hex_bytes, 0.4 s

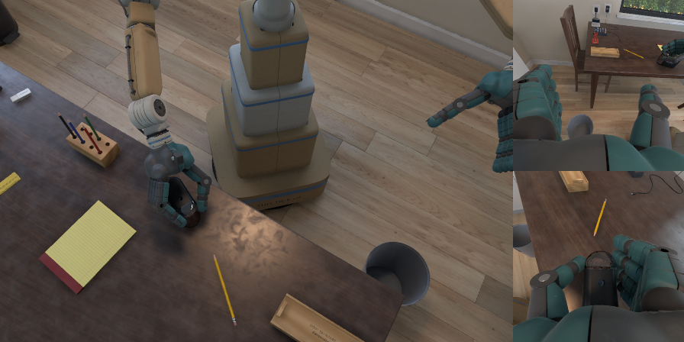R -172 1033 423, 34 61 -72, -83 -16 -53, 47, tips 0 -37 179, 43 36 183, 14 36 183, -14 36 183, -43 36 183. L 511 861 528, -55 40 -74, -82 -11 55, 156, tips 0 97 180, 43 -93 183, 14 -93 183, -14 -93 183, -43 -93 183. Camera 1109, 0 89 46, 100 0 0

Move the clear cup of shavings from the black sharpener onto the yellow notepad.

84E80A82F800800800CBB8007EE80A80080080080080080080080D80780080D8028007FF7FF800800800000800800800800800800800800800800800800800800800
